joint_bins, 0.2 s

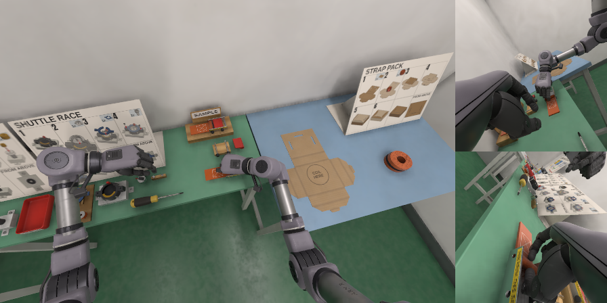R joints 8 1 87 -133 67 88, 508 -62 12, 41 10 -91, 19 96 19, 5, tips 15 31 109, 22 57 109, 5 44 66, -12 41 59, -28 39 53. L joints 24 26 83 -95 97 113, 479 202 184, -3 -39 -92, -18 91 -37, 4, tips 15 -33 125, 22 -60 125, 5 -43 74, -11 -40 66, -27 -38 60. Torso joints 498. Base. Head -11 63. Camera 222 -12 741, 45 -9 -89, -19 -98 0

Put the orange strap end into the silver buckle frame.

129 128 131 127 131 131 20 128 126 128 128 130 128 128 128 129 128 128 128 128 128 129 128 128 128 128 128 128 9 128 128 128 128 128 128 128 128 128 128 128 128 128 128 128 128 128 128 128 128 128
